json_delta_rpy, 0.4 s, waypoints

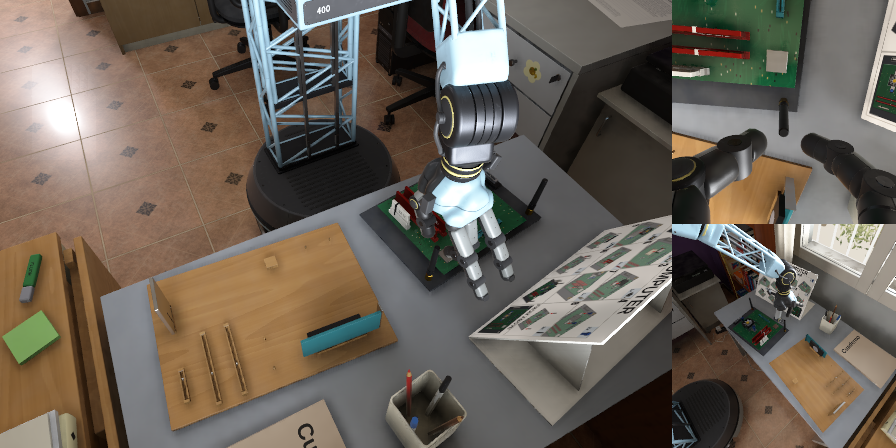R 804 -135 890, 0 0 -100, 99 16 0, 30, tips 0 -28 176, 30 125 157, 0 26 178, -30 124 157. Camera 1146 -508 1552, -55 27 -79, 45 89 -1

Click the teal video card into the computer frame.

{"arm": {"position": {"x": -0.3, "y": -3.9, "z": 9.8}, "rotation": {"roll": 0.1, "pitch": 0.2, "yaw": -0.4}, "thumb": {"thumb_x": 0.0, "thumb_y": -1.0, "thumb_z": 0.0}, "index": {"index_x": 0.0, "index_y": -1.5, "index_z": 1.6}, "middle": {"middle_x": 0.0, "middle_y": 0.4, "middle_z": -0.1}, "ring": {"ring_x": 0.0, "ring_y": 0.2, "ring_z": -0.8}}}
